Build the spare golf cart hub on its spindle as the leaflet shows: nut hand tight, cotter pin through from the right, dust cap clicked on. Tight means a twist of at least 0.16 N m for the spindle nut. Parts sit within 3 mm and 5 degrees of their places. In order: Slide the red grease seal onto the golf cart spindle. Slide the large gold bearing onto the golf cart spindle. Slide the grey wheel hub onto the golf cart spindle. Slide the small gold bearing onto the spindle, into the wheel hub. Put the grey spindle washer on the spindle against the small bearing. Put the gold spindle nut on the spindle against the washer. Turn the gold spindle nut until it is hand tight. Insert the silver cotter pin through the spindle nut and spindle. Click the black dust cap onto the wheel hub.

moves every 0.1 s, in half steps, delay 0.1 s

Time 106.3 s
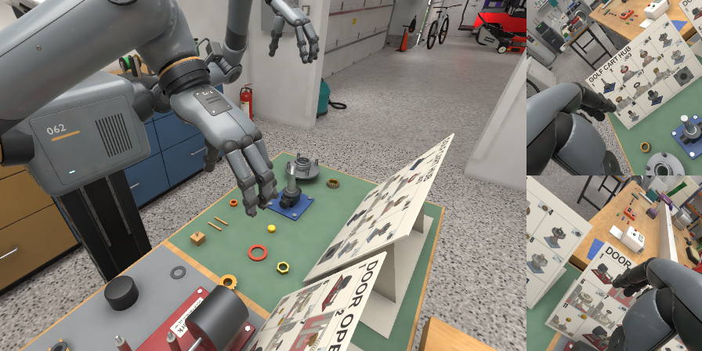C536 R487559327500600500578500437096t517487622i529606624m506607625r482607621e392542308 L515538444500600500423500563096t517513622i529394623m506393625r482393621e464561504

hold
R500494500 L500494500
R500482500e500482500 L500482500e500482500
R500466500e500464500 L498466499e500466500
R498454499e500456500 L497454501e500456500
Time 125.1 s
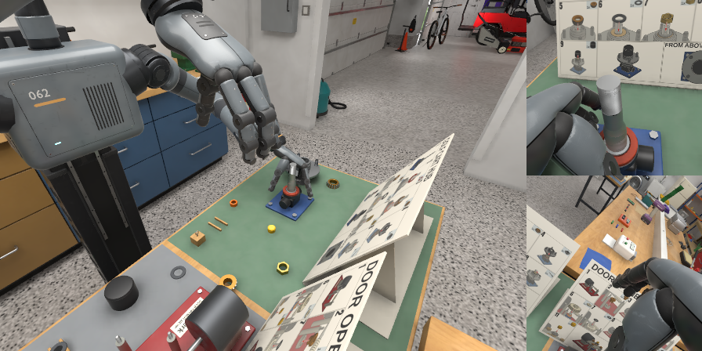C536 R487539327500600500578500437096t517487622i529606623m506607625r482607621e392523308 L519625408489586451401495513071t517512622i529394624m506456575r487460566e443587507

L531466525503524497500
L546476524506530496500
L554486525506534496500
L559492525504534495500
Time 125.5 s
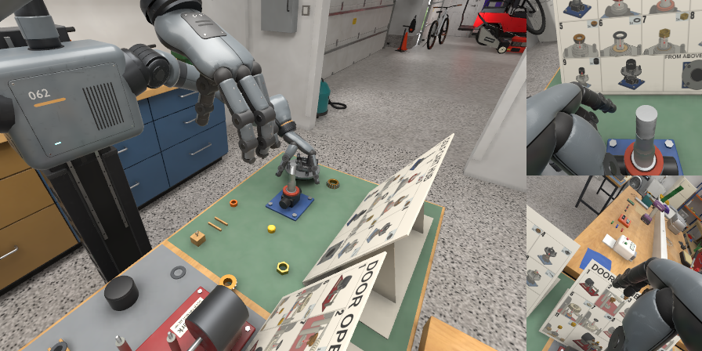C536 R487539328500600500578500437096t517487622i529606624m506607625r482607621e392523308 L526618414484588456404496528071t517513622i529394624m506456575r487460566e449575510

L558496527505534493500
L556498526507534494500
L556498526507534494500
L556500528507534494500
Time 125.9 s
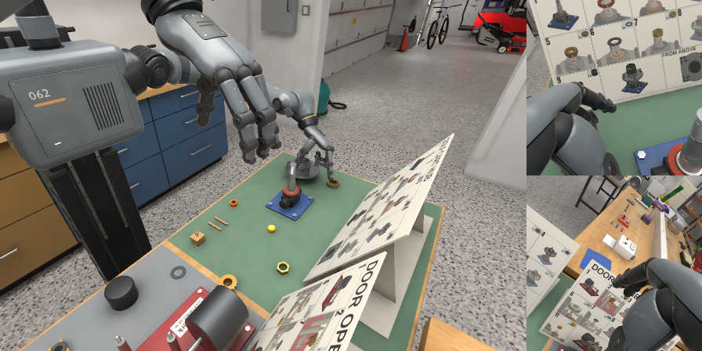C536 R487539328500600500578500437096t517487622i529606624m506607625r482607621e392523308 L538617420477590464415499552071t517513622i529394624m506456575r487460566e458568506

L556502528507534494500
L556504526507534494500
L558506527507534494500
L554510525507534494500
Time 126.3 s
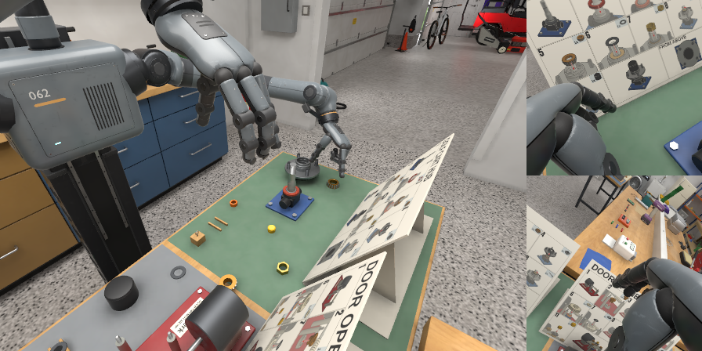C536 R487539328500600500578500437096t517487622i529606624m506607625r482607621e392523308 L551617426473593475431499572071t517513622i529394624m506456575r487460566e468570496

L551514524507532494500
L540518518504526495500
L527522513504520495500
L508530507503512497500
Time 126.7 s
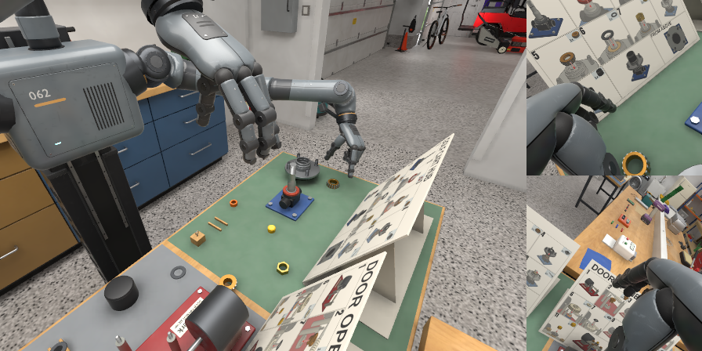C536 R487539327500600500578500437096t517487622i529606624m506607625r482607621e392523308 L561620431471594484450499586071t517513622i529394624m506456575r487460566e479571479

L495532502
L494524500
hold
hold
